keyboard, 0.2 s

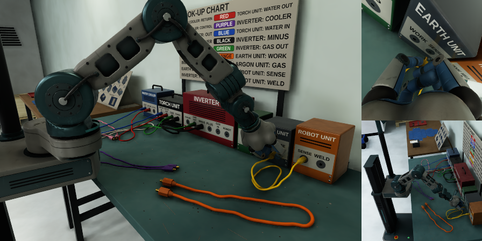R 295 332 723, 56 74 37, 56 0 -83, 11, tips 0 -8 156, -13 0 129, 0 22 159, 23 0 97. Base. Camera 391, -1 28 96, 100 2 0

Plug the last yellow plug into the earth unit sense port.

> d1 w1 e1 x11
